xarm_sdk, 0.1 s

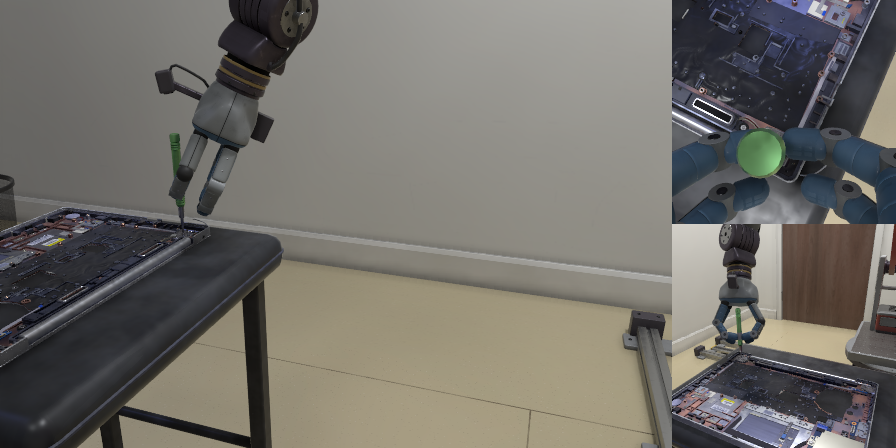R 780 -372 529, 39 19 -90, 45 -89 1, 6, tips 18 -15 130, 18 7 130, -18 19 138, -18 -18 137. Camera 374 237 751, 31 -89 -34, -94 -33 0
arm.set_servo_cartesian([779.9, -372.0, 529.1, 179.6, -26.1, 27.0])
arm.set_gripper_position(39)
arm.move_thumb(18.3, -15.2, 130.3)
arm.move_index(18.4, 6.6, 130.3)
arm.move_middle(-18.4, 18.6, 137.7)
arm.move_ring(-18.4, -17.9, 136.8)

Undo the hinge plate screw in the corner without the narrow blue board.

arm.set_servo_cartesian([778.2, -371.8, 528.5, 179.6, -19.5, 27.0])
arm.set_gripper_position(0)
arm.move_thumb(18.3, -7.7, 126.8)
arm.move_index(18.4, -4.7, 123.6)
arm.move_middle(-18.4, 18.7, 137.7)
arm.move_ring(-18.4, -17.8, 136.9)
